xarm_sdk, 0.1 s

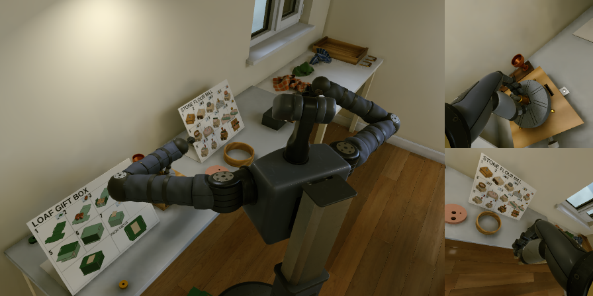R 456 -285 1137, 0 0 -100, 99 17 0, 0, tips 13 39 123, 21 48 125, 4 49 125, -12 51 122, -27 53 110. L 530 290 921, 0 5 -100, -87 -50 -2, 27, tips 15 -26 124, 24 -67 125, 6 -68 126, -10 -42 58, -22 -41 52. Base. Camera -595 595 1954, 70 -37 -61, -42 -91 7
right.set_servo_cartesian([455.6, -285.3, 1136.8, 179.8, 0.0, 99.9])
right.set_gripper_position(0)
right.move_thumb(13.3, 39.2, 123.1)
right.move_index(21.2, 48.0, 124.8)
right.move_middle(4.5, 49.5, 124.6)
right.move_ring(-12.4, 51.0, 121.9)
right.move_little(-27.4, 53.4, 109.5)
left.set_servo_cartesian([530.2, 290.2, 920.7, -178.9, 2.4, -60.1])
left.set_gripper_position(236)
left.move_thumb(15.2, -25.7, 124.5)
left.move_index(23.6, -66.7, 124.9)
left.move_middle(6.4, -68.1, 125.7)
left.move_ring(-10.0, -41.8, 57.6)
left.move_little(-21.8, -40.5, 52.1)
base.move(0.0, 0.0, 0.0)

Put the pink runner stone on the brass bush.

right.set_servo_cartesian([455.7, -285.4, 1136.8, 179.8, 0.0, 99.9])
right.move_thumb(13.5, 41.4, 122.4)
right.move_index(21.5, 50.7, 124.7)
right.move_middle(4.0, 48.6, 124.4)
right.move_ring(-12.4, 51.4, 121.9)
right.move_little(-27.4, 54.1, 109.5)
left.set_servo_cartesian([530.4, 290.1, 921.1, -178.9, 2.4, -60.1])
left.set_gripper_position(266)
left.move_thumb(15.3, -24.0, 124.4)
left.move_index(23.6, -68.8, 125.9)
left.move_middle(6.3, -70.2, 125.7)
left.move_ring(-10.0, -40.8, 60.6)
left.move_little(-20.8, -38.6, 56.1)
